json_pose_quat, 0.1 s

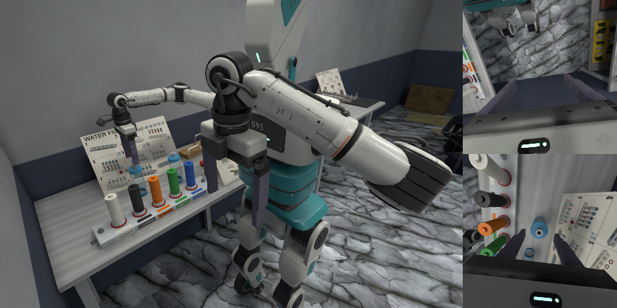R 379 -529 996, 0 0 -100, -1 -100 0, 76. L 406 170 1186, 0 0 -100, 0 100 0, 128. Base. Camera 669 468 1516, -58 -66 -48, -74 67 -2
{"right": {"position": [0.379, -0.529, 0.996], "rotation": [0.000, 1.000, -0.003, 0.000], "gripper": 0.076}, "left": {"position": [0.406, 0.170, 1.186], "rotation": [0.000, 0.000, 1.000, 0.000], "gripper": 0.128}, "base": [0.000, 0.000, 0.000]}

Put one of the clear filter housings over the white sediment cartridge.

{"right": {"position": [0.379, -0.527, 0.980]}}
